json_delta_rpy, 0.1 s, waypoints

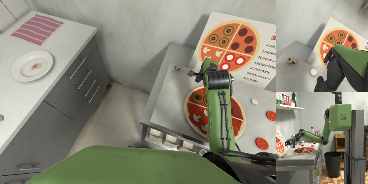R 533 -274 1037, 27 0 -96, 89 -39 25, 28, tips 16 17 107, 16 77 108, 6 44 74, -10 40 66. Camera 115 4 1586, 47 3 -88, 7 -100 0

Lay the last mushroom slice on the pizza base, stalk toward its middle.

{"arm": {"position": {"x": 14.6, "y": 12.8, "z": -3.4}, "rotation": {"roll": 1.0, "pitch": 1.9, "yaw": 0.8}, "thumb": {"thumb_x": -0.1, "thumb_y": -0.2, "thumb_z": -0.1}, "index": {"index_x": 0.0, "index_y": 0.1, "index_z": 0.0}, "middle": {"middle_x": 0.0, "middle_y": 0.0, "middle_z": 0.1}, "ring": {"ring_x": 0.0, "ring_y": -0.2, "ring_z": -0.6}}}
